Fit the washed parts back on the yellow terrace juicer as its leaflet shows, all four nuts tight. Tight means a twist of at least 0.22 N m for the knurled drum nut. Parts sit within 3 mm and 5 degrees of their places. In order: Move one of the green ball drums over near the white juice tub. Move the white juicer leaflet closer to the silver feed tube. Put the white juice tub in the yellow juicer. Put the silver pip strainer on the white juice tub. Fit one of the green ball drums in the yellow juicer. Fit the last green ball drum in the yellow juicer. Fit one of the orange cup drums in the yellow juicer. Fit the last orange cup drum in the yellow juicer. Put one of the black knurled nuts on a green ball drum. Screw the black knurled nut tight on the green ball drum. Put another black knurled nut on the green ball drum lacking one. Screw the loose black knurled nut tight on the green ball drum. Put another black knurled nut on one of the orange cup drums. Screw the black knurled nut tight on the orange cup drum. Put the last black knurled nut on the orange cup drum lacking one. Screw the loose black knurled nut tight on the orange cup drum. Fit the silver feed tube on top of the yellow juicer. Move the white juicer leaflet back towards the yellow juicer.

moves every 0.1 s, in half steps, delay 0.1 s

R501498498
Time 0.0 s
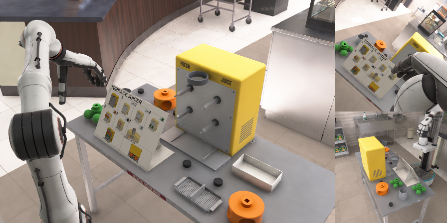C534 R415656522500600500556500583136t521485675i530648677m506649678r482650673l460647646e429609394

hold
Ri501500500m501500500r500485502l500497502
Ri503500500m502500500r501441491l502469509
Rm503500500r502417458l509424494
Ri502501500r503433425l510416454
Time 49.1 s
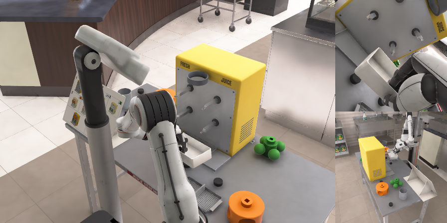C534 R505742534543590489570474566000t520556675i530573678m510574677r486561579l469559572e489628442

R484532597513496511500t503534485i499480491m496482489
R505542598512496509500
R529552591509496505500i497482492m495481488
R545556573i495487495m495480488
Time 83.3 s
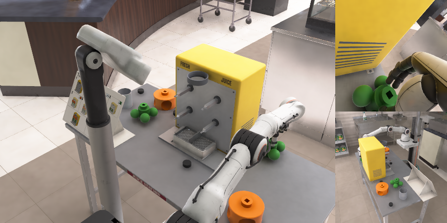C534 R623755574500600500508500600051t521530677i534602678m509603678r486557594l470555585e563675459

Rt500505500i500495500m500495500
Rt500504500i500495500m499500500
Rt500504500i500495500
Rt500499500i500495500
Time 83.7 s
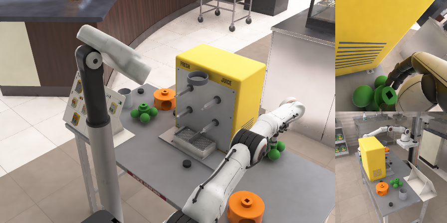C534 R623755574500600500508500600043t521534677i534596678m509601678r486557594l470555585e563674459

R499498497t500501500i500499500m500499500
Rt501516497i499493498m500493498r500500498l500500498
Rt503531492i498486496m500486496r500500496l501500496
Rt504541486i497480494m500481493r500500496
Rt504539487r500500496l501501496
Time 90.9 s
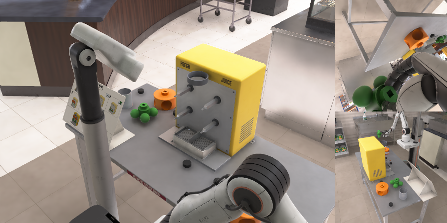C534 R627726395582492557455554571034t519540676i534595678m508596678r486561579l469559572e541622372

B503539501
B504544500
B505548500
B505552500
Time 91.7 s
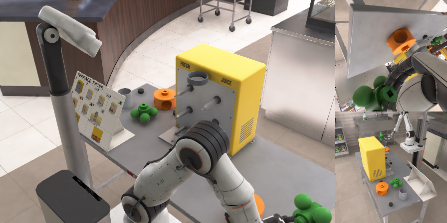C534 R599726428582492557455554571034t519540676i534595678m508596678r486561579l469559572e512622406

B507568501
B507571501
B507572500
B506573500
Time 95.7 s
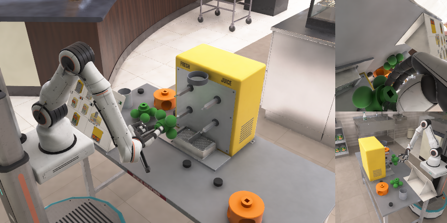C534 R486738570569500573437549560034t518541676i534595678m509597678r486561579l469559572e418626527

Rt506538486m500486495
hold
R502498501502498501500
R512498507506494502500
R525496514507492503500
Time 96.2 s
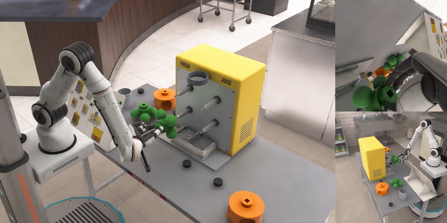C534 R486738570568501573436548559034t518540676i534595678m509597678r486561579l469559572e419627527

R530496518507494503500
R526498521506496502500
R524498522
R523498524503498499500
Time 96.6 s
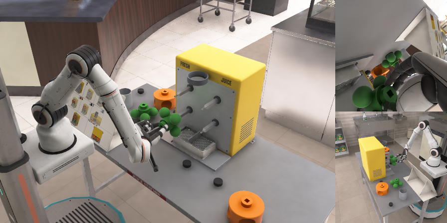C534 R492738574564499576432544558034t518540676i534595678m509597678r486561579l469559572e424630528

R522496526
R523498524
R520498525
R522498526
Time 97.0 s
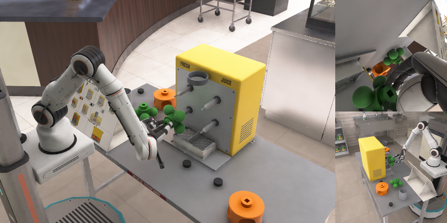C534 R497738579564499577431544558034t518540676i534595678m509597678r486561579l469559572e427632531

R522498526
R521498523
R520498525
R521500523
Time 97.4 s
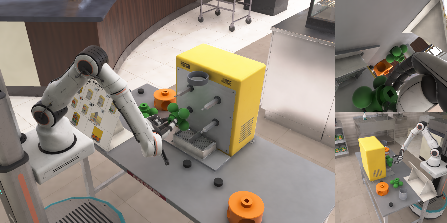C534 R503738585564498577431544558034t518540676i534595678m509597678r486561579l469559572e429633534

R523500524
R522498526
R520498525
R517498522
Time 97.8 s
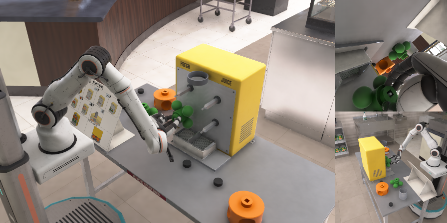C534 R508738590564498577431544558034t518540676i534595678m509597678r486561579l469559572e432634537

R508500512t507538486
R502498505
hold
hold
R499500502
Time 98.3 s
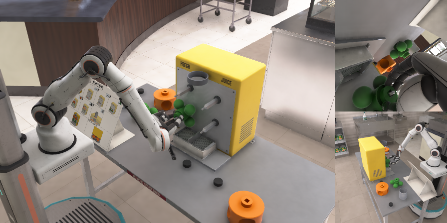C534 R509738592564498577431544558034t518540676i534594678m509597678r486561579l469559572e432635537

hold
hold
hold
R499498502
Rt508538486
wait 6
Rt507531490i498482495m500489497
Rt503512497i499493498m500496499
Rt500499500i500501500m500501500
R500500500i499501500m500501500
Rt500499500i499502500m500502500
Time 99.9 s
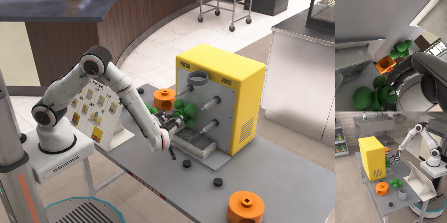C534 R509738592564498577431544558038t518538676i534596678m509598678r486561579l469559572e432635537

Rt500498500i500502500m500502500
R497498501t501494500i500505500m500505500r500499501l500499501
Rt502488500i500510500m500509500r500498506l501498505
Rt503491501i500507500m500507500r500498505l500498504
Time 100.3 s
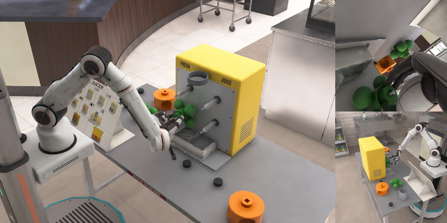C534 R509738592564498577431544558051t519532676i534603678m509605678r486560582l469558574e432635537

Ri500503500m500502500r500498509l501498507
R496498499m500498500
R480494484497500501500r500499507l500500504
R459488467497496503500r500500503l500500502
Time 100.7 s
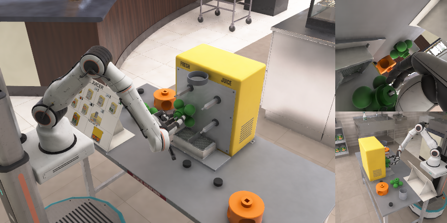C534 R509738592564498577431544558058t521527677i534606678m509606678r486558590l469556581e432635537

R437468463495488507500r500500503l500500502
R425448471492476510500l501500502
R422430485483468515500l501500502
R428422498478464519500
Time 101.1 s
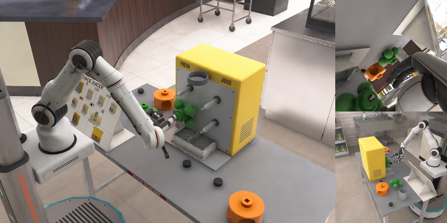C534 R492728585552510585420542544058t521527677i534606678m509606678r486557594l470556583e419625536

R438422504471464519500l500499501
R445426504468464517500
R452428503464466516500
R461430506462466511500
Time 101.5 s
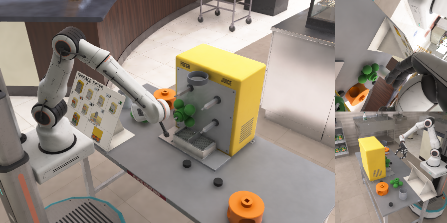C534 R478714585528537589408537513058t521527677i534606678m509606678r486557594l469555584e405616544

R473432520461466506500l501500500
R484438537463464503500
R489450556464462499500
R490462571467460496500
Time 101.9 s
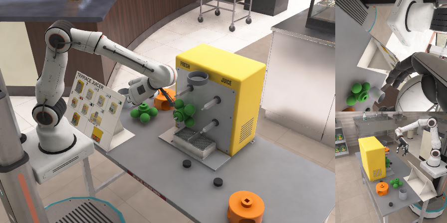C534 R473702591506562578409535479058t521527677i534606678m509606678r486557594l470555584e400614551

R487472583468460494500
R484486586466464493500
R480494585463468490500
R478500579462472487500
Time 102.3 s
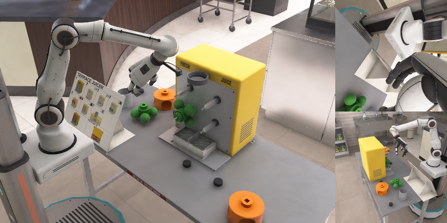C534 R468700608491581558421529447058t521527677i534606678m509606678r486557594l470555584e401615561

R480502574461478485500
R485506573458482482500
R491516578459486480500
R495528586461488479500
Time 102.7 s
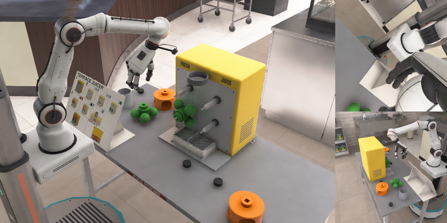C534 R465702623496596528433518428058t521527677i534606678m509606678r486557594l470555584e403618573

R496546588469492481500
R496560588475494486500
R496574582481494493500
R494582571487496499500
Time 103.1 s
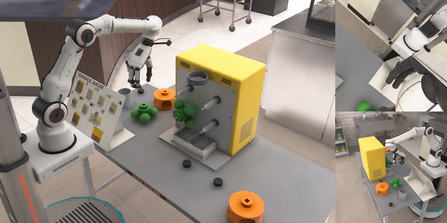C534 R465715641505600506439508422058t521527677i534606678m509606678r486557594l470555584e410629592

R492590559492498503500
R489594550496498505500
R491588535500498506500
R492578521500500504500
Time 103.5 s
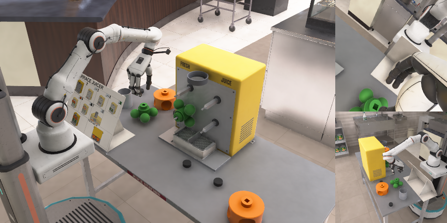C534 R463734652501600499440500420058t521527677i534606678m509606678r486557594l470555584e415642605

R496562509
R499542504504500501500
R499518497
R500504496
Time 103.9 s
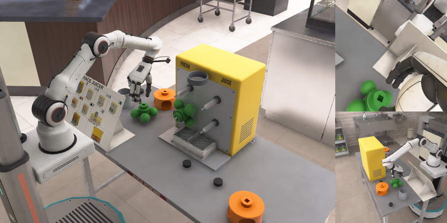C534 R462745654500600499440499420058t521527677i534606678m509606678r486557594l470555584e417647608

hold
hold
R501498498
hold
R501510496
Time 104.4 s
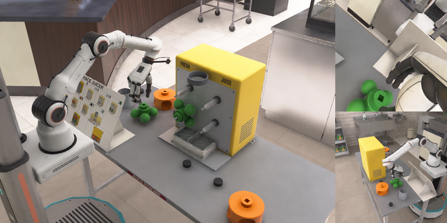C534 R462745654500600500440500420058t521527677i534606678m509606678r486557594l470555584e417647607

R502534494500498500500
R502550494
R501550496
R500534496
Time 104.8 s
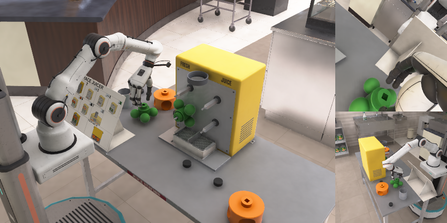C534 R463753653500600499440499420058t521527677i534606678m509606678r486557594l470555584e419650609

R499514497
hold
hold
hold
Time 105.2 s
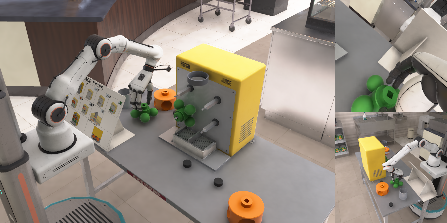C534 R463756653500600500440500420058t521527677i534606678m509606678r486557594l470555584e419651609

hold
R499498497
R500498496
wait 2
R499498497
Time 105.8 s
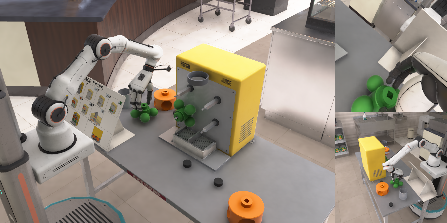C534 R463756653500600500440500420058t521527677i534606678m509606678r486557594l470555584e419650609

hold
Rt501506500i500495500m500494500
hold
Rt500506500i500495500m500494500
Rt500505500i500495500m500499500
Rt500505500i500495500
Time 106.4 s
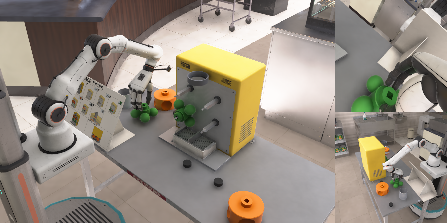C534 R463756653500600500440500420046t521533677i534600678m509600679r486557594l470555584e419650609

Rt500500499i500495500
Ri500495500
Ri500495500
Rt501514498i499494499m500493498r500500498l500500499
Rt502529493i498488496m500486495r500500496l500500496
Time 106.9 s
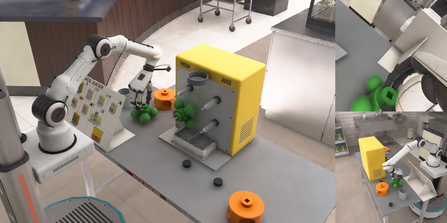C534 R463756653500600500440500420043t521533676i534594679m509600678r486557594l470555584e419650609

Rt504541487i497481494m499480493r500500496l501500496
Ri497481493m499480492r500500496l501501496
Rt503534490i498484495m500483494r500500496l501501496
R501484498t503528493i498487496m500486495r499500496
